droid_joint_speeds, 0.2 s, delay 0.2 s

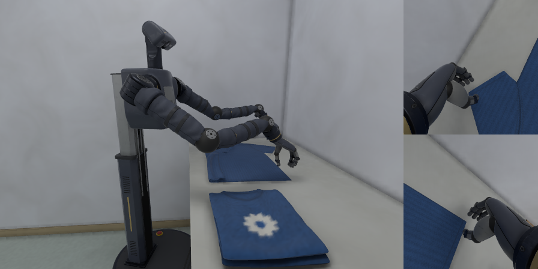R joints 54 5 -55 66 24 -67 35, 668 11 78, 0 0 -100, 97 23 0, 36, tips 15 21 124, 21 73 126, 4 72 125, -13 73 122, -28 75 109. L joints 47 35 -3 45 50 -68 -44, 661 492 79, 0 0 -100, -95 31 0, 36, tips 15 -21 124, 21 -72 126, 4 -73 125, -12 -73 122, -27 -75 109. Torso joints 749. Base. Camera 483 -986 447, -20 95 -23, 98 21 -2

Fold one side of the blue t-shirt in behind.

[0.02, 0.01, 0.00, 0.03, 0.01, -0.03, 0.01, 0.63, 0.000, 0.000, 0.000, 0.000, 0.000, 0.000, 0.000, 0.000, 0.000, 0.000, 0.000, 0.000, 0.000, 0.000, 0.000, -0.01, 0.02, -0.01, 0.06, 0.01, -0.03, 0.04, 0.63, 0.000, 0.000, 0.000, 0.000, 0.000, 0.000, 0.000, 0.000, 0.000, 0.000, 0.000, 0.000, 0.000, 0.000, 0.000, -0.061, 0.000, 0.000, 0.00]
